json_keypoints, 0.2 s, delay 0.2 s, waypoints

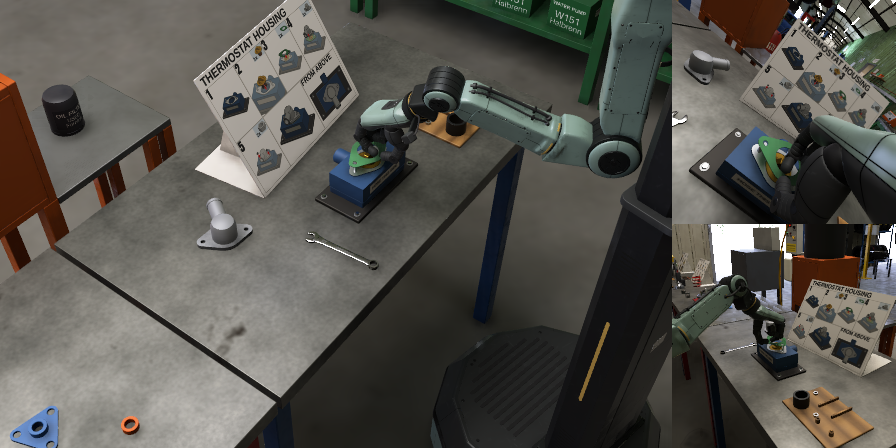R 435 226 92, 4 -2 -100, 97 24 3, 0, tips 22 41 129, 25 66 131, 8 54 76, -13 52 67. Camera -530 1148 1276, 53 -44 -72, -65 -76 -1
{"arm": {"points": [429.6, 228.2, 211.4, 424.8, 223.2, 91.2, 444.4, 228.0, 91.9], "thumb": [22.2, 41.0, 128.8], "index": [24.8, 66.5, 130.8], "middle": [8.5, 54.2, 75.8], "ring": [-13.4, 51.6, 67.4]}}

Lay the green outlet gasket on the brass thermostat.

{"arm": {"points": [429.9, 228.1, 208.4, 425.2, 223.1, 88.2, 444.7, 227.9, 88.9], "thumb": [22.6, 44.6, 127.3], "index": [25.6, 62.6, 128.8], "middle": [8.5, 53.2, 78.3], "ring": [-13.4, 50.5, 70.4]}}
